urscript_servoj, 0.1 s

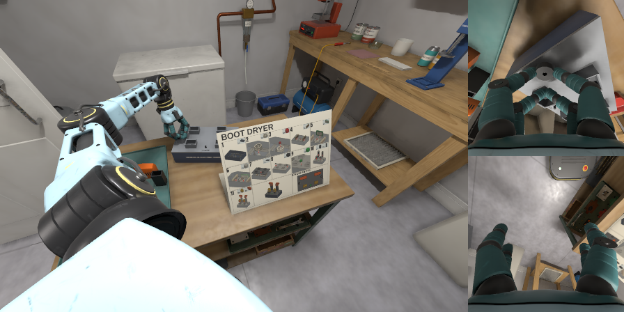R joints -11 131 25 119 -49 79 129, 381 -260 314, 0 0 -100, 0 100 0, 112, tips 19 -66 131, 19 66 131, -19 66 131, -19 -66 131. L joints 21 79 -21 58 -84 91 -23, 378 611 100, 3 -27 -96, 99 10 0, 21, tips 19 17 130, 19 -20 131, -19 -5 128, -19 5 129. Torso joints 704. Base. Head 42 48. Camera 111 53 603, 49 45 -74, 67 -74 0
servoj([-0.1879, 2.2942, 0.4421, 2.0847, -0.8618, 1.3752, 2.2492]) # right
rq_move(0) # right
set_thumb([0.019, -0.066, 0.131]) # right
set_index([0.019, 0.066, 0.131]) # right
set_middle([-0.019, 0.066, 0.131]) # right
set_ring([-0.019, -0.066, 0.131]) # right
servoj([0.3602, 1.3835, -0.3636, 1.0087, -1.4686, 1.5827, -0.3953]) # left
rq_move(208) # left
set_thumb([0.019, 0.017, 0.130]) # left
set_index([0.019, -0.020, 0.131]) # left
set_middle([-0.019, -0.005, 0.128]) # left
set_ring([-0.019, 0.005, 0.129]) # left
set_torso([0.704])
set_base([0.000, 0.000, 0.0000])
set_head([0.7344, 0.8388])

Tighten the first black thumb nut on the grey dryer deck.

servoj([-0.1895, 2.2959, 0.4432, 2.0842, -0.8611, 1.3746, 2.2498]) # right
servoj([0.4614, 1.3355, -0.3983, 0.9696, -1.5749, 1.6651, -0.6246]) # left
rq_move(242) # left
set_thumb([0.019, -0.001, 0.123]) # left
set_index([0.019, 0.012, 0.115]) # left
set_middle([-0.019, 0.019, 0.113]) # left
set_ring([-0.019, -0.019, 0.113]) # left
set_base([0.000, 0.000, 0.0001])
